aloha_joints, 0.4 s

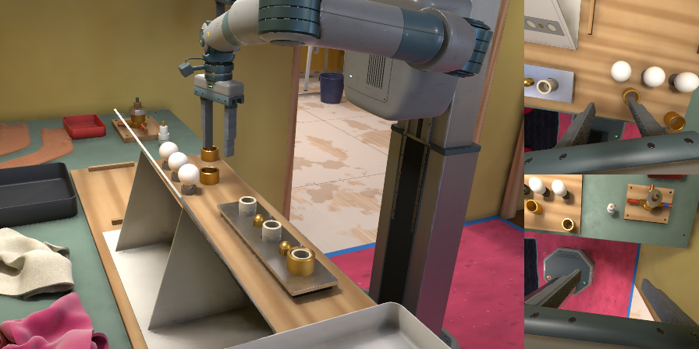R joints 63 87 -30 133 -67 115 -130, 335 -458 303, 0 0 -100, 0 -100 0, 128. L joints 101 11 -106 107 97 -74 -66, 505 -38 128, 0 1 -100, 34 -94 -1, 70. Torso joints 707. Base. Camera 894 1105 567, -37 -84 -39, -92 39 4
[1.769, 0.187, -1.844, 1.865, 1.695, -1.297, -1.157, 0.55, 1.107, 1.523, -0.523, 2.319, -1.167, 2.002, -2.268, 1.00, 0.707, 0.000, 0.000, 0.000]

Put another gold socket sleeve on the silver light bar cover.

[1.730, 0.054, -1.848, 1.739, 1.683, -1.284, -1.192, 0.55, 1.111, 1.518, -0.520, 2.320, -1.162, 2.009, -2.261, 1.00, 0.705, 0.000, 0.000, 0.000]
